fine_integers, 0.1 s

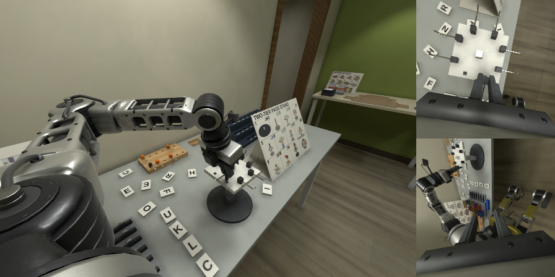R 304 -107 1132, -17 68 -71, 18 -68 -71, 36. L 389 307 960, 34 -1 -94, -1 -100 0, 13. Base. Head 48 29. Camera 101 68 1274, 58 65 -49, 74 -67 0
30415,-10737,113162,-23413,-2980,1195,3589,38944,30684,96047,30890,-167,5443,1281,0,0,0,8394,5070

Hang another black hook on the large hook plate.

30415,-10737,113164,-23397,-2973,1176,3589,39018,30617,95747,30890,-164,5443,0,20,1,0,8394,5070
